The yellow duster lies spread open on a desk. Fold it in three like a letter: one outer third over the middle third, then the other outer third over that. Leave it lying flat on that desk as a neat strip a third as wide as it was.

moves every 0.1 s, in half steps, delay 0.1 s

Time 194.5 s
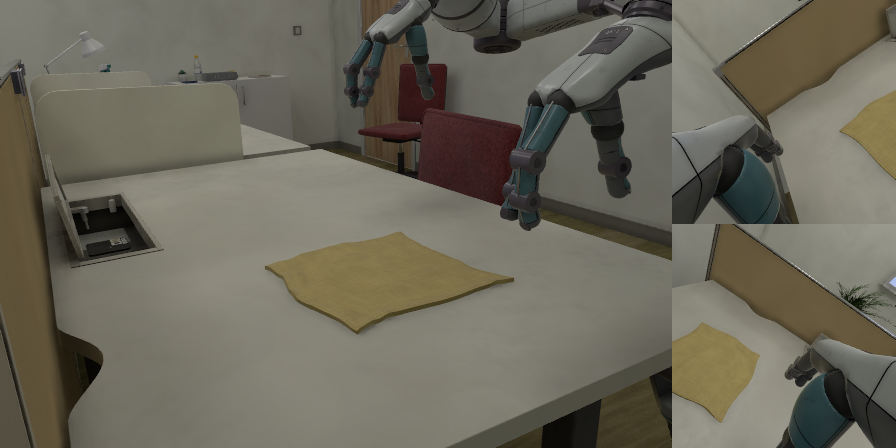C519 R525524506500600500412500453119t521486652i530630654m506630655e600497618 L557540387500600500589500546119t521514652i530370654m506370654e652568368

hold
R497510492t500503501i500497501m500496500 L495502515t500497501i500503501m500504500
R494526478t500507501i500493501m500493500 L490506539t500493501i500507501m500507500e488492497
R491546466500498500500t500510501i500490501m500490500 L481512564500498500500t500490501i500510501m500510500e480482485
R487558455t500511500i500490500m500490500 L476516577t500490500i500510500m500511500e473476486
R487562455t500510500i500491500m500489500 L475520583t500490500i500509500m500511500e468480497
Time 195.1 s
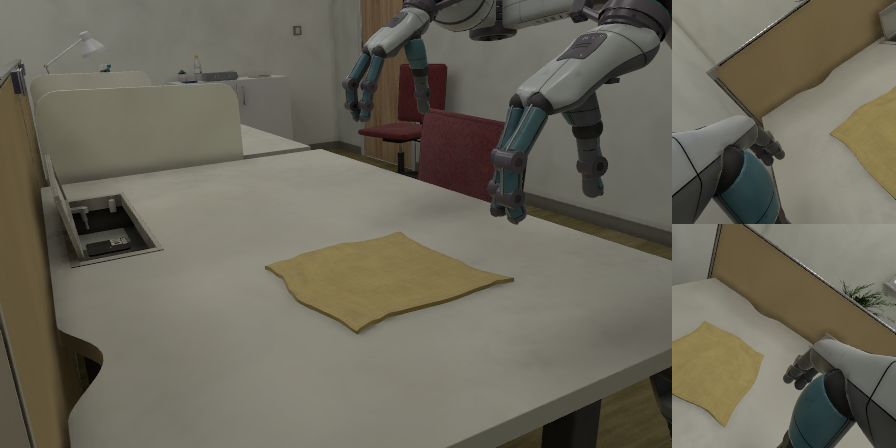C519 R523533499500600500412500452101t522497653i530618655m506620654e594484617 L554543399501600500588500547102t522503653i530382655m506381654e648565367

R490558458499498502500t500510500i500490500m500489500 L477520579t500490500i500510500m500511500e469482502
R491554461t500510500i500490500m500489500 L481522575502498501500t500489500i500510500m500510500e471478496
R491554461t500511500i500490500m500489500 L480526572t500489500i500510500m500510500e471470487
R491562461498498499500t500511500i500490500m500489500e436418431 L477534573t500489500i500510500m500511500e470468485
R489570460t500511500i500489500m500489500e431434422 L476544575502498501500t500490500i500511500m500511500e467468486
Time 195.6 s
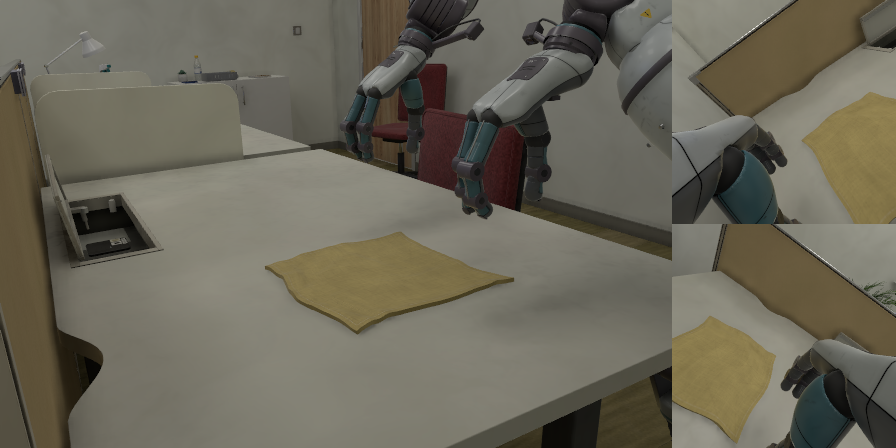C519 R521549488500600501413501451068t521513653i530602655m506602655e577449603 L548550420500600499588500548069t522487653i530398655m506398654e639558365

R490572463497498501500t500510500i500489500m500490500e436466426 L480554572t500490500i500511500m500511500e474476495
R494574465497498501500t500509500i500495500m500495500 L481564564t500491500i500505500m500505500e479482498
R495572472497498501500t500502500i500495500m500495500 L487568551502498501500t500498500i500505500m500505500e491494500
R496568479t500502500 L491572535t500498500e508512508
R497556488497498501500i500496500m500499500 L494562519t500501500m500501500
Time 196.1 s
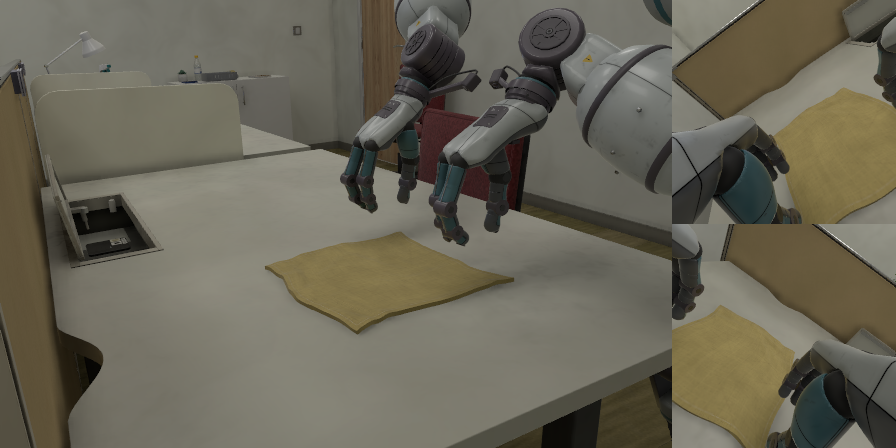C519 R518568480500600500413501450047t522523653i530591655m506591655e562448586 L544567435500600499586500550048t522477653i530409655m506409654e634555365

R499542493t500499500i500499500m500499500 L499548508t500493499i500506499m500502499
R501524498t500501500i500501500m500501500 L501528503t500499500i500500499m500501500
Rt500502500i500501500m500499500 Lt500499500i500499500m500500501
Rt500502500 Lm500499500
hold
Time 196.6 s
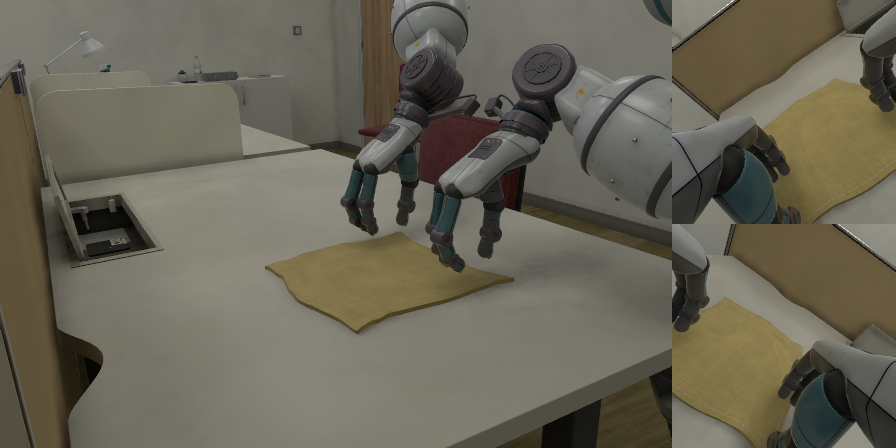C519 R518574479500600500414500449045t522525653i530591655m506590654e559451585 L543574436500600500587500550044t522474653i530410655m506410655e637558366

R500502500
R512516503 L511514500500498500500
R530534506502500501500 L525532502
R529532508 L524532504
R512516503 L512518503
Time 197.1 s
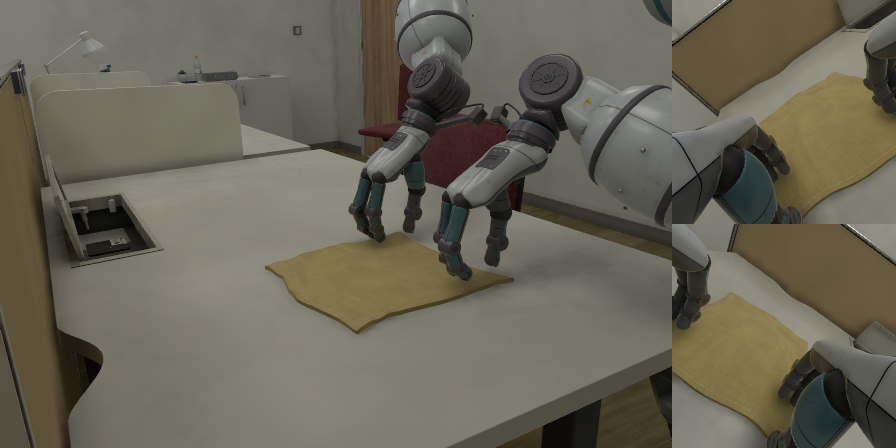C519 R523579481500600500414500450044t522525653i530591655m506590654e559455585 L547579437500600500586500551045t522474653i530410655m506409654e641560366

R501506498 L502508501
R500508500 L500508500
Rm500501500 L500506500
L500506500
R500506500 L497504501
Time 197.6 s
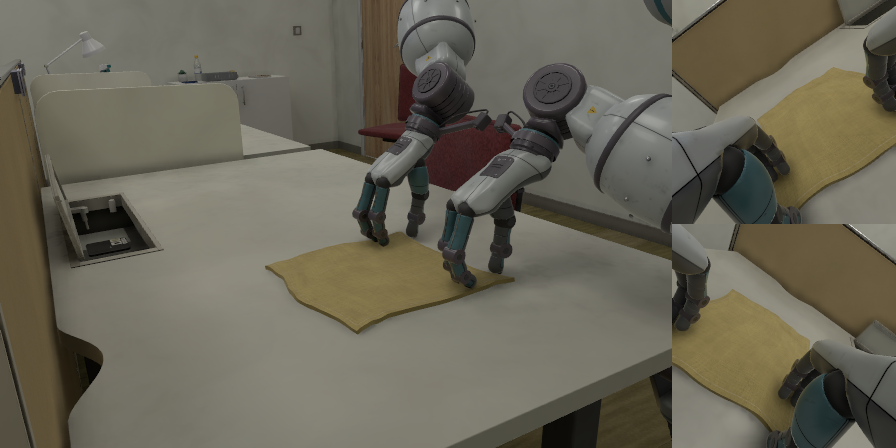C519 R523580480499600500414499449044t522525653i530590655m506590654e559456585 L548581437500600500586500551045t522474653i530410655m506409654e642561366

hold
L500504500m500500501
Ri501500500
Ri501500499
Rm500502501
hold
R500506500 L500506500
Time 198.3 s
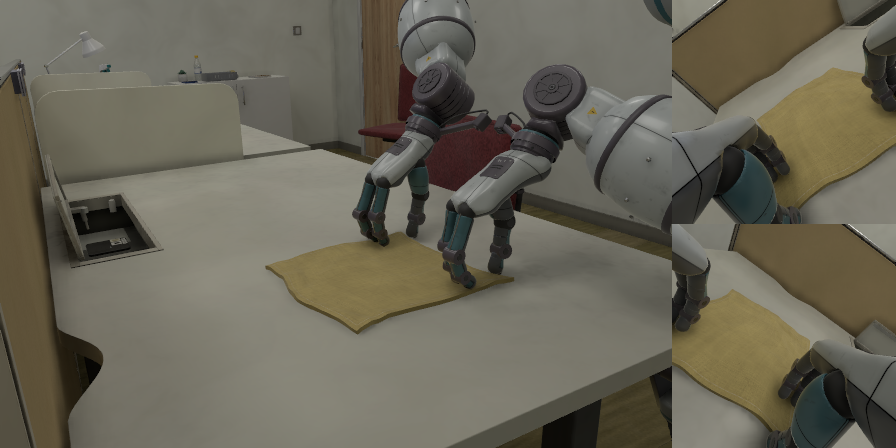C519 R523580480499600500414499450044t522525653i530590654m506590654e559456585 L548581437499600500586501551044t522474653i530410655m506410655e642561366

hold
Ri500500501 Lm499501500
hold
L498506499i501500500
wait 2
R498506499t500501500i500499500m500501501 L498506499t500499500m500501500
R496506498t500504500i500496500m500497500 L496506498t500496500i500504500m500504500
R494508498t500505500i500495500m500495500 L494506498t500495500m500505500
R494508498t500505500i500495500m500495500 L493506497i500504500
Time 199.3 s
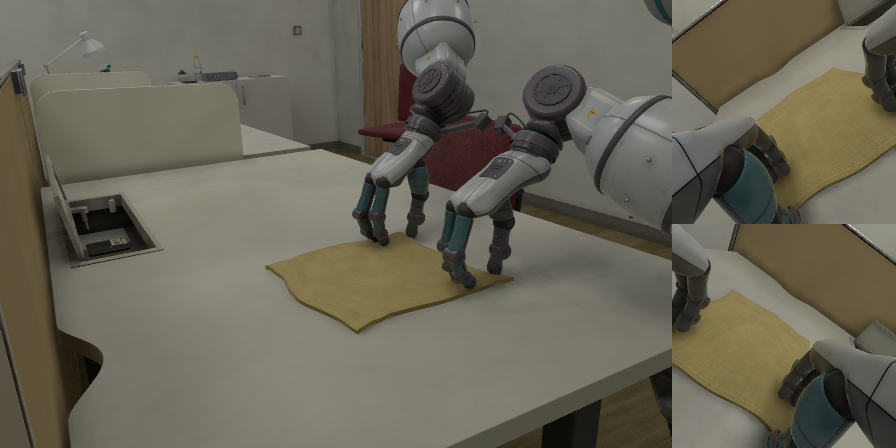C519 R522580480499600500414499450040t522528653i530588655m506588654e558456585 L547581437499600500586501551040t522472653i530412654m505413654e642561366

R494506498t500505500i500495500m500496500 L495506496t500496500i500504500m500504500
R496506498t500504500i500495500m500496500 L494506498t500496500i500504500m500504500
R496506498t500504500i500495500m500496500 L494506498i500504500m500504500
R496506500t500504500i500495500m500496501 L496506498t500496500i500504500m500504500
R496508500t499504500i500495500m500496501 L497506497t500496500i500504500m500504500
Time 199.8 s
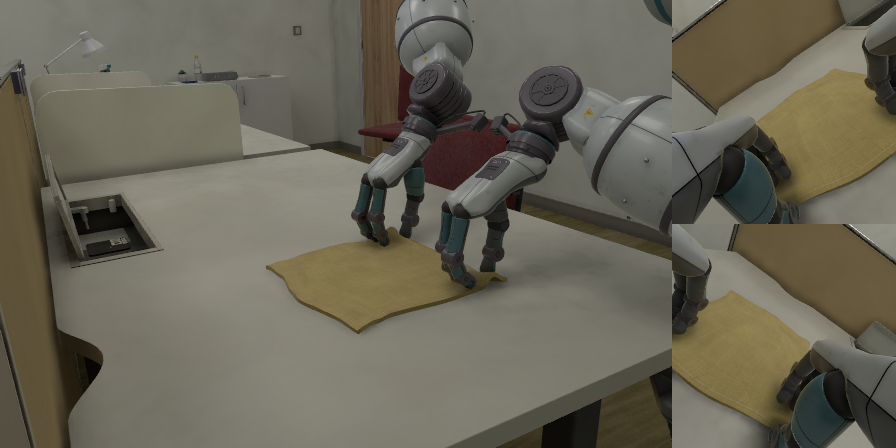C519 R521580479499600500414499449026t522534653i530581655m506581654e558456583 L546581436499600500586501551027t522467653i530419654m506419654e642561366

R496508498t499505500i500495500m500496500 L495506496t499496500i500504500m500504500
R496508498t500505500i500495500m500495500 L494506498t499496500i500504500m500504500
R496508498t500505500i500495500m500495500 L494506498t500496500i500504501m500504501
R496508500t500505500i500495500m500496500 L494506498t500496500i500504501m500504501
R496508500t500505500i500495500m500496500 L496506498t500495500i500504500m500504500
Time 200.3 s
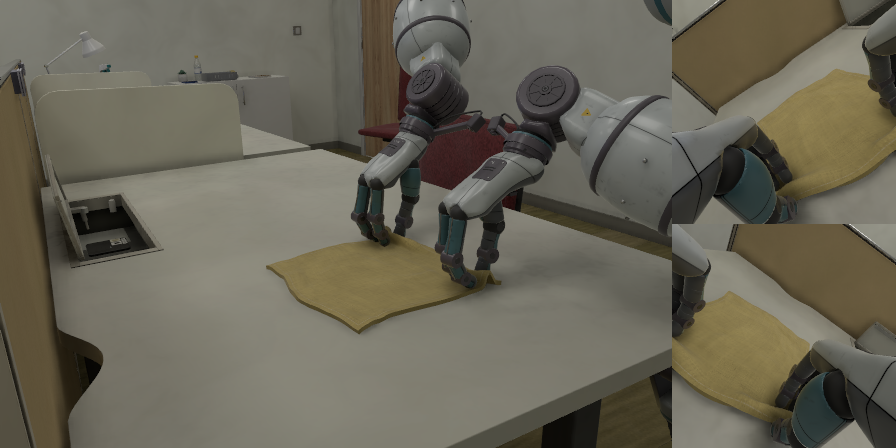C519 R520580478499600500414499449012t522541653i530574655m506573654e557455582 L544581435499600500586501551015t521461653i530426655m506426654e641560366

R494508499t500505500i500494500m500496501 L496506498t500495500i500506500m500505500
R494508498t500505500i500494500m500496501 L494506498t500495500i500506500m500505500
R496508498t500506499i500494499m500495500 L494506498t500495500i500506500m500504500
R496508500t500503499i500499500m500495500 L496508498t500494500i500507500m500505500
R496508500m500495500 Lt500497499i500507499m500505500
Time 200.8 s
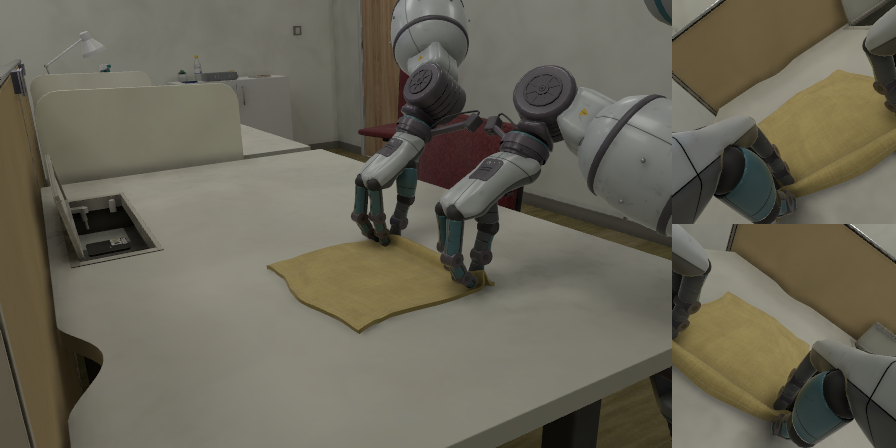C519 R519580478499600500414499449003t521543654i530567655m506567655e556455581 L543581434500600500586500551004t522457654i529433655m506432654e641560366

R497506501m500495500 L498506499i500502499m500505500
R497500501t502512497i500494498m500498499 L496498498t500493499i500503499m500501500
R496490500t503526491i499485494m500495496 L496490498t501479494i500512496m500504498
R493478497t505538484i499477489m501490493 L493478495t503467487i499521491m501508495
R490470493t506540482i499475488m501488493 L492470494t505458481i498529487m501512493e485486495
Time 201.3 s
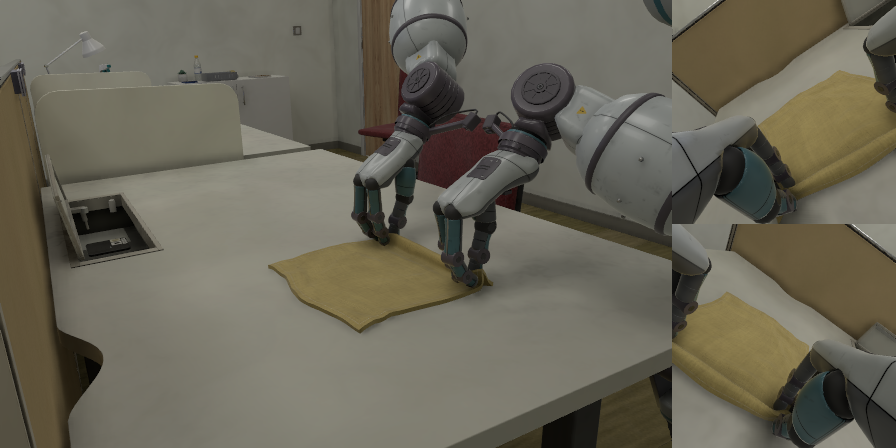C519 R518578477500600500414500449000t520545654i529567655m506564654e556453581 L542579434500600500586500551000t522456654i530435656m505436655e640559366

R488472493 L490470493e483484495
R486476492 L488476493e486486496
R491486496 L492486494t504457481i497527487m502510495
hold
L500500500
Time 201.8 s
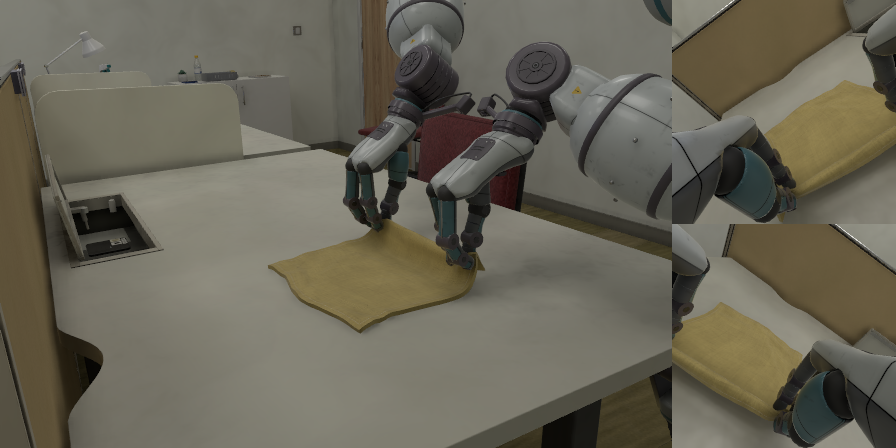C519 R515572476500600500414500450000t521547653i530566655m505564654e557449580 L540573432500600500586500551000t522455654i531436655m506438654e637557365

hold
hold
hold
R492494494 L493494495
R481488488 L486486492
R469492480 L476488485
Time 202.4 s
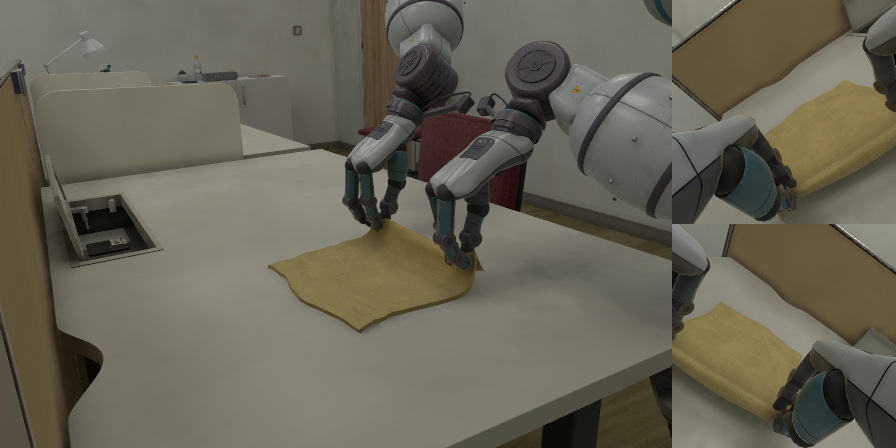C519 R514571475500600500414500449000t521547653i530566655m505564654e556448578 L539572432500600500586500551000t523455655i531436655m508438654e636556365

R464504478 L469500480
R469516482 L474514484
R477524488 L484524491
R487522494 L493522495
R494516498 L497516497
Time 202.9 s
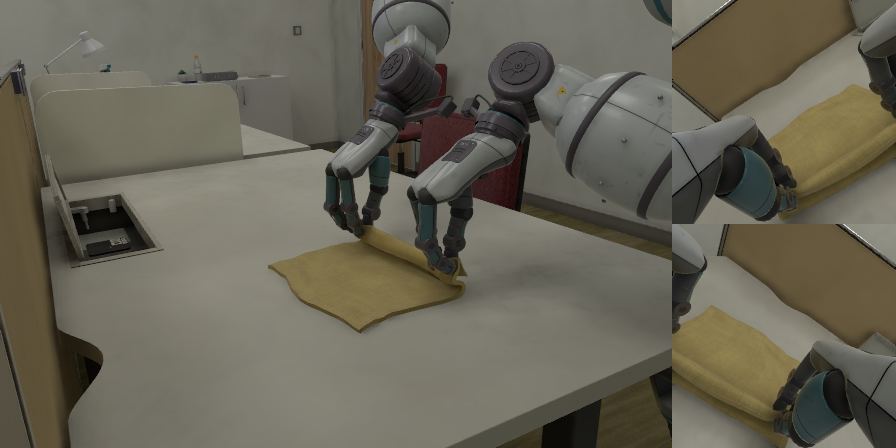C519 R506574471500600501414500449000t521547653i530566655m505564654e551448571 L533574428500600500586500551000t523455655i531436655m508438654e635555365

R500510500 L500508500
R500504500 L500504500
Le499496493
hold
hold
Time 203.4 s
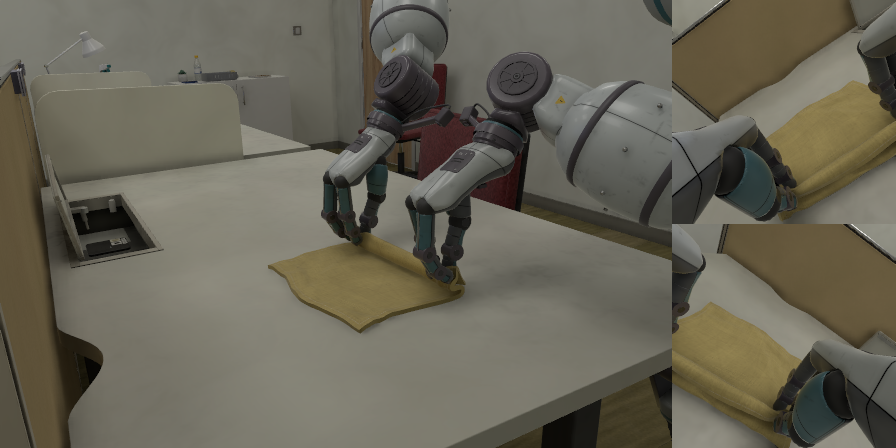C519 R506576470500600500414500449000t521547653i530566655m505564654e551449571 L532576428500600500586500551000t523455655i531436655m508438654e635555364

R496500498t505537483m501489494 L498500499t504459481i497527487
R491500496t504525490i499486494m501497497 L493500495t502472488i498514494m499502497
R484496491t502500498i500507499m501513500 L484496491t500498497i499493499m498486500
R478490486t501482500i500519501m501517500 L478488486t499517499i499484499m499475501
R473478482t501478501i500521500m500522501 L473478482t499521500i499477500m499479501
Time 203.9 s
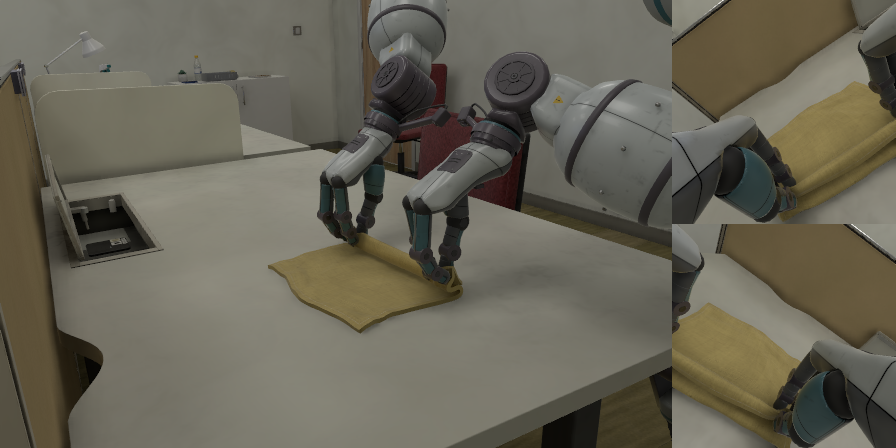C519 R503575469500600500414500450004t521547652i530571654m506571653e550448568 L530575427500600500586500551004t522454653i531431655m506430653e634554364

R466470479t500480501i500518500m500515501 L466470479t499520500i499478499m500485500
R457468473499498502500t500492500i500507499 L455468472499500502500t500507500i500489500m500494500
R448474469t500499500i500501500m500502500 L446474468498500504500i500498500e475470493
R436484461497500503500 L434484461498500506500e475468493
R428496456 L426496455t500499500e475474498
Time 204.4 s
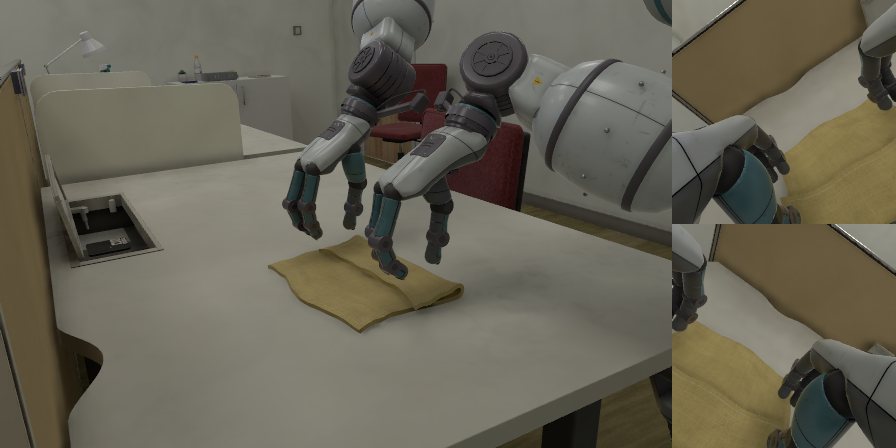C519 R492568462499600500414499449044t522526653i530590655m506590655e546442558 L518568419499600499586501551044t521474653i530410655m506410654e627547364

R434508461498500504500 L431506459498500504500e480482502
R444512467498500506500 L443512466499500506500e486486503
R462514477 L461514474
R478518486 L476516485498500504500
R490512493 L488512493
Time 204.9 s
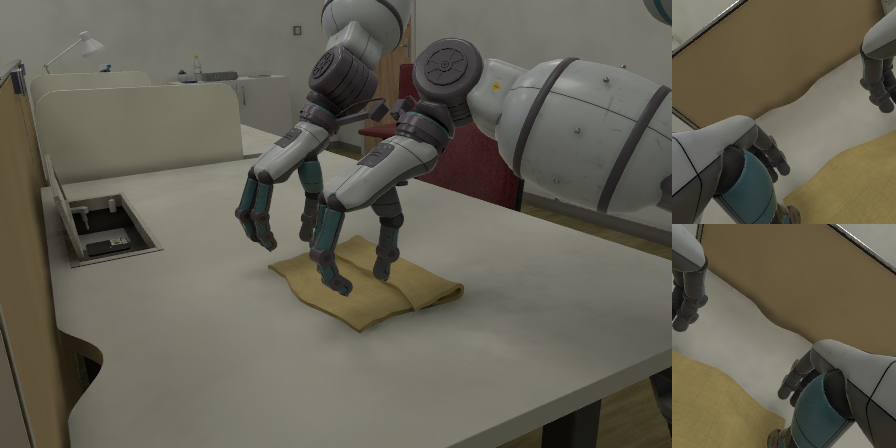C519 R477571453497600498414496449043t522527654i530589655m506590655e542445546 L503571410496600498586504551043t521474653i530410655m506410654e623543364

hold
hold
hold
hold
R500504500 L500504500
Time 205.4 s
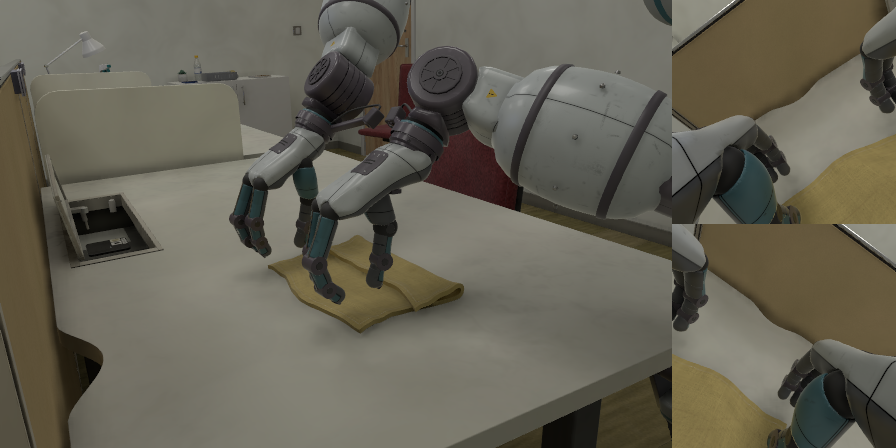C519 R476572453496600498414495449043t522527654i530589655m506590655e541445546 L502571410496600498586505551043t521474653i530410655m506410654e623544364

R503516503 L501516503
R505526504499500502500 L503528503
R507532505 L505532504
R505530504 L503530503
R504524502 L503524503
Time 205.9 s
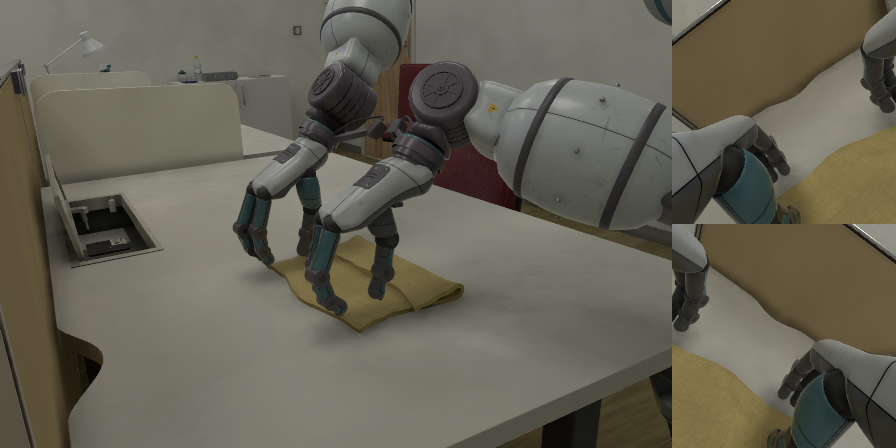C519 R477577453495600498414495449043t522527654i530589655m506590655e541451547 L503577410496600498586505551043t521474653i530410655m506410654e625546366

R502516501 L502518501
R502512501 L502512501
R502510501 L500510500
Rt500499500 L498510499
R500508500 L498510499
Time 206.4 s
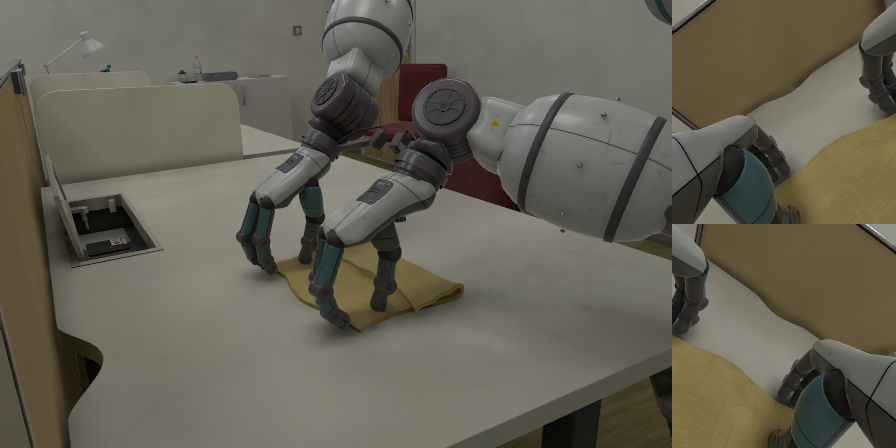C519 R478579454495600498414495449041t521528653i530589655m506590655e540452547 L503580411495600498586505551043t521473653i530410655m506410654e626548366

hold
Rt500498500
R497506501t501497500
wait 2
R500506500
Rt500499501i500498500m500498500 Lt501499500i500503500m500502500
R502506501t500503501i500494500m500495500 L500508500t501496500i500506500m500505500
R504506502m500495500 L502508501i500506500m500505500
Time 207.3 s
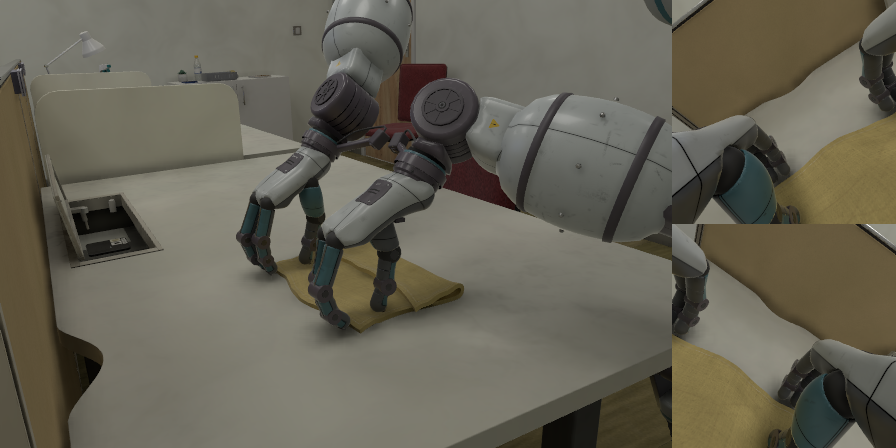C519 R478579454495600498414495449040t521528653i530588655m506588655e540452548 L503581411496600498586505551041t521473653i530412655m506411654e626548366

R503508503t500504500i500494500m500495500 L502508501i500506500m500505500
R503508503t500504500i500494500m500495500 L502508501t500496500i500506500m500505500
R503508503t500504500i500494500m500495500 L502508501i500507500m500505500
R503506503t500504500i500494500m500495500 L504508502t500496500i500507499m500505500
R501506503t500504500i500494500m500495500 L504508502t500496500i500507499m500505500
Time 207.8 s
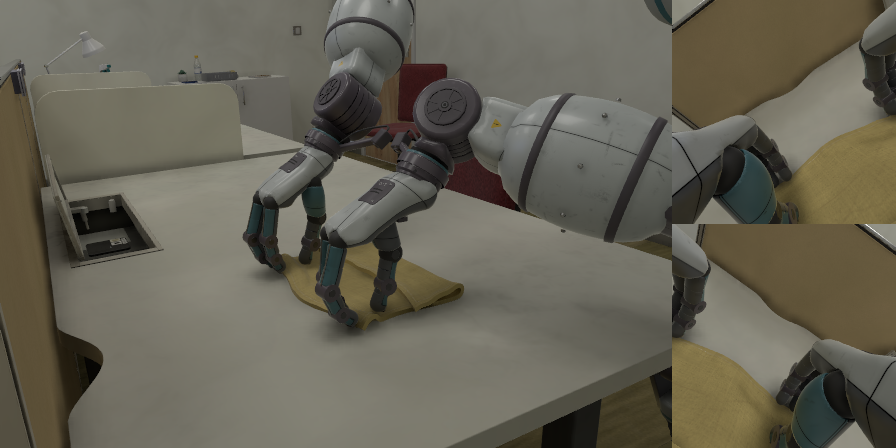C519 R479579454496600498414495449025t521534653i530578655m506580655e541453549 L504581411496600498586505551027t521468653i530423655m506420655e627548366

R501506503t500504500i500494500m500495500 L504508502t500496500i500506500m500505500
R503506503t500504500i500494500m500495500 Lt500496500m500505500
R503506503t500505500i500494500m500495500 L502508501t500496500i500505500m500505500
R501506503t500505500i500493500m500495500 L504508502t500496500i500506500m500505500
R501506503t500505500i500493500m500495500 L504508502t501496500i500506500m500505500
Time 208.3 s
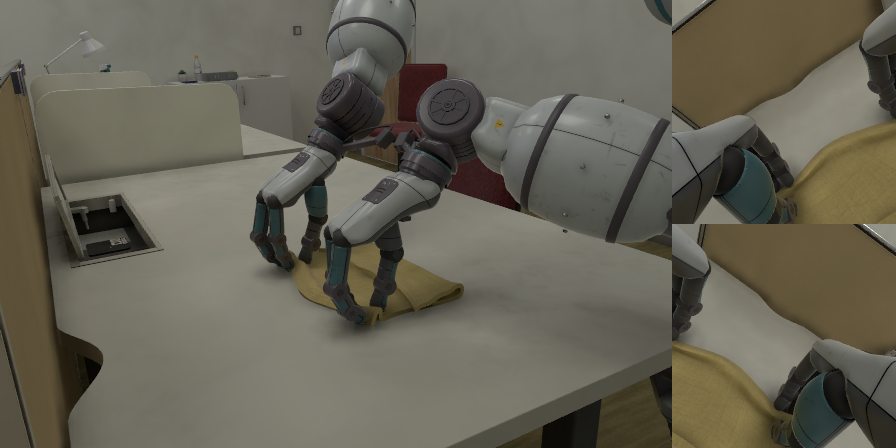C519 R480579455495600497414495449011t521539653i530569655m506572655e541453550 L505581412496600498586505551013t521462653i530431655m506428655e627549366

R503506503t500505500i500492499m500494500 L504508500t501496501i500506500m500505500
R503506503t500506500m500494500 Lt501496500i500506499m500505500
R503506503t501506500m500494500 L504508502t500495500m500506500
R503508503t501502499m500494499 Lt500493500m500506500
R502508505t502515495i499487495m500494497 L504508502
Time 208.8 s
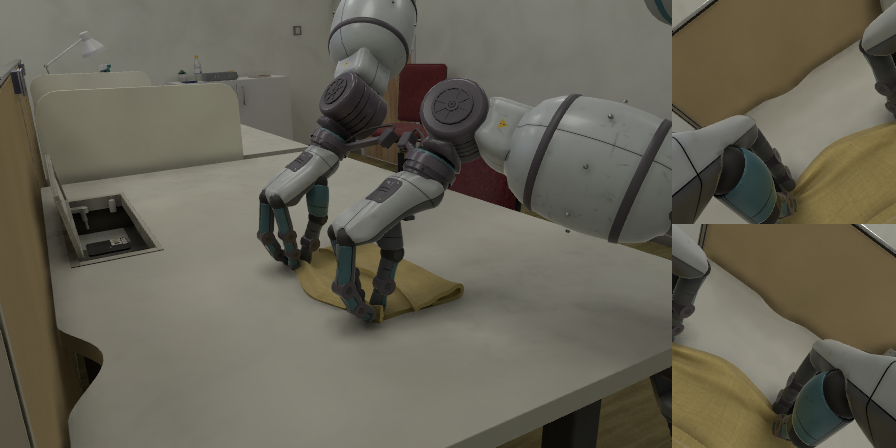C519 R481579455495600497414494449001t521544654i530565656m506565656e541453551 L506581413495600498586505551002t521458654i530436655m506436655e628549366

R502508505t504529489i498478491m501490494 L506508502t501492497i500507497m500503498
Rt505539482i498471486m501487492 L504510502t502478492i499517493m501509495
R501504503t505538483m501488493 L502508501t504465485i498526488m501513493
R503498503 L502500501t505461483i497528487m501514493
R503488503 L504490502
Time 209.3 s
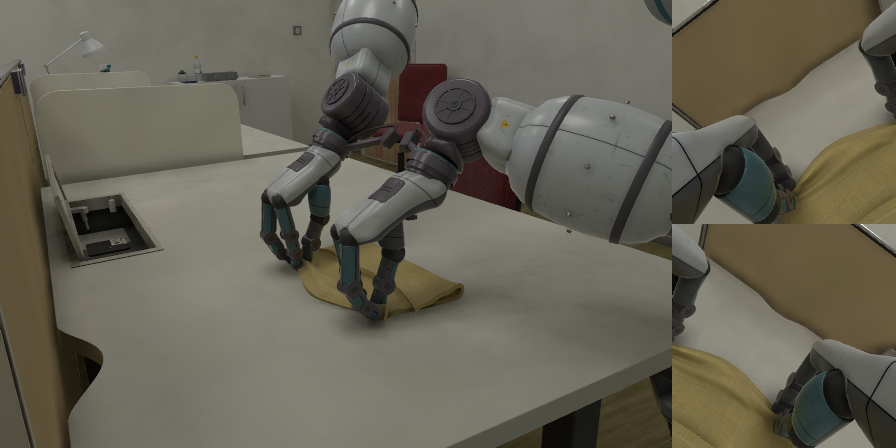C519 R482579456495600497414495449000t521546653i530564655m505563654e542453552 L507581413495600498586505551000t522455653i530437655m505440654e628550366

R505476504 L507480503
R508470506 L511472505m503509495
R512470507 L513470506t504461482
R514476508 L512474507e494492493
R507486505 L507486505
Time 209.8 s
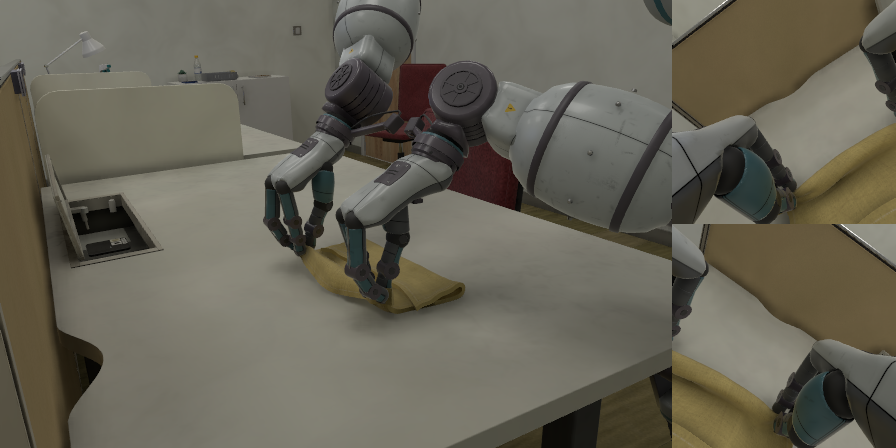C519 R484573457495600497414494449000t521546653i530564655m505563654e544448556 L509574414495600498586505551000t522455654i531438655m507441654e628549365

R501496503
hold
hold
hold
hold
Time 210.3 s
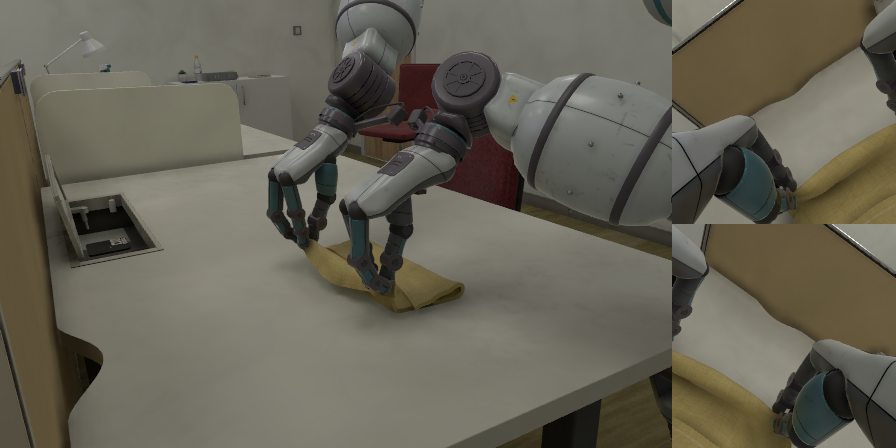C519 R485572458495600497414495449000t521546653i530564655m505563654e544448556 L510573415496600498586505551000t522455654i531438655m507441654e627548365

L500500500
hold
R506498502 L506496502
R516492509 L516488509
R529488519 L528482516
R543492527 L543484527
R548500530 L548494530e514512497
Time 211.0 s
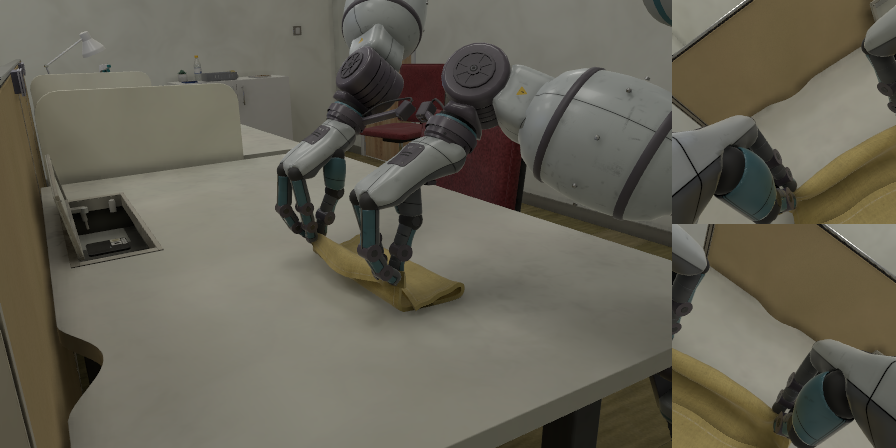C519 R491570461495600497414494449000t521546653i530564655m505563654e547448563 L516570418495600498586505551000t522455654i531438655m507441654e629550364

R542512525 L543510527e516514498
R528522516 L529520519
R516526509 L516526509
R505520504 L507520503
hold
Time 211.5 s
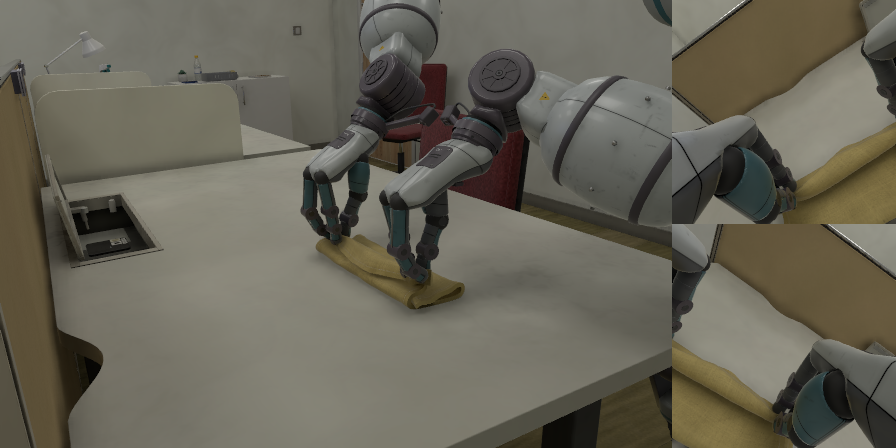C519 R497574465495600497414494449000t521546653i530564655m505563654e549452568 L523574422495600498586505551000t522455654i531438655m507441654e633553364

hold
hold
R500500500
R502500501t505534485i499475488m501491494 L500500500t503465484i497522489m500508494
R506500502t503515494i500493496m501505498 L503500503t501484493i498502499m499493499
R510498507t501490500i500515500m501519501 L510498507t499509499i499480501m498474502
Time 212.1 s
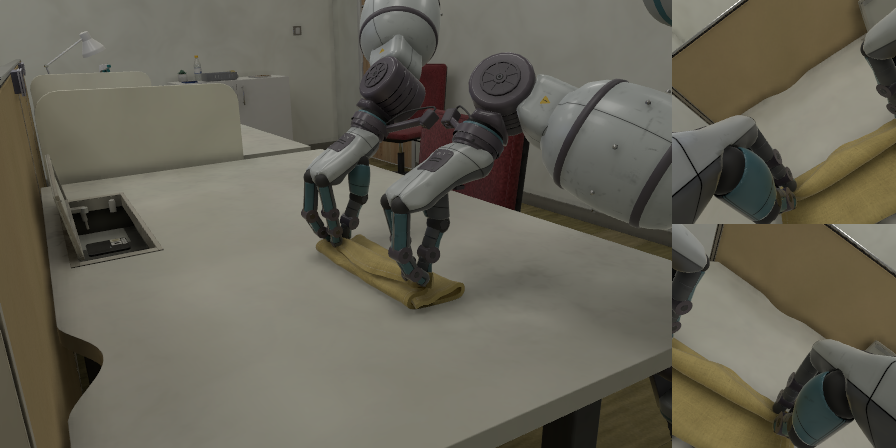C519 R498574466495600497414495449000t521546653i529565656m505563654e549452569 L523574423496600498586505551000t522455653i531437655m507440654e633553365

R517492512t501479501i500522500m501523501 L519492511t499521500i499474499m499471501
R524482515t501475501i499523499m500520500 L524482515t499525501i500474498m500477500
R530468517t500485501i500515499m500512500 L528468516t500514501i500487499m500490500
R530452517t500496500i500505499m500505500 L528452516t500504500i500497500m500497500e490488498
R523438517 L526436516e481480498
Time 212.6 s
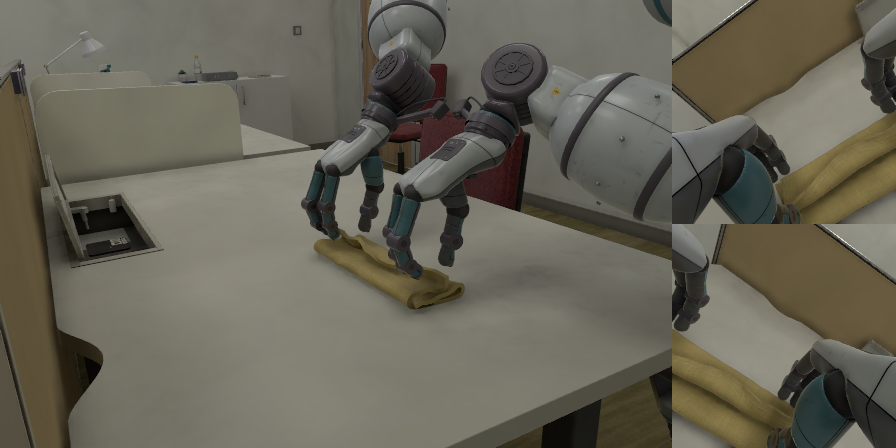C519 R503569469495600497414494449046t522524653i530591655m506590654e554449577 L529569426495600498586505551046t521475653i530409654m506409654e633553365

R517428512t500502500i500499500 L519428512t500499500e474476500
R512428507 L512428507e464458487
R507434503 L507434505e460438472
R504448502 L503448503e464436467
R502466501 L502466501e475452476
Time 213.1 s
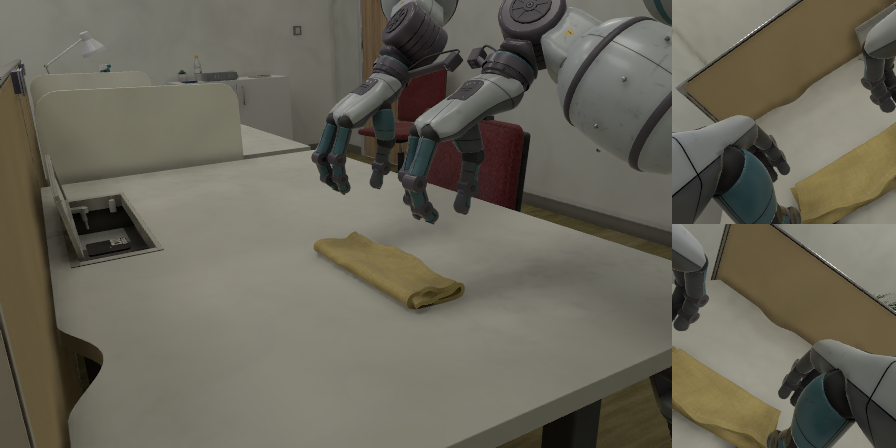C519 R507551471495600497414494449045t522526653i530590654m506591654e562440583 L533551428495600497586506551045t522475653i530410654m506409654e625541360

L500484500e490476489
Le497492497
hold
R500500500 L500502500
hold
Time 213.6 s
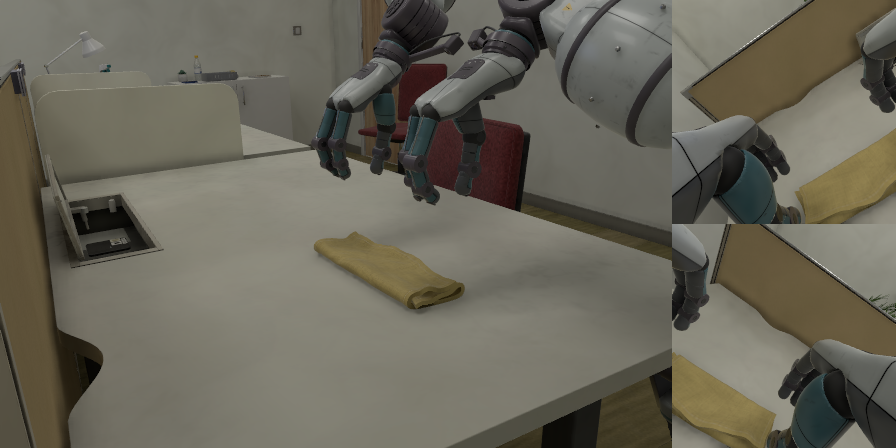C519 R507548472495600497414495449044t522526653i530590654m506591654e562439583 L533548429496600497586505551045t522475653i530410654m506409654e623538358

hold
hold
hold
hold
hold
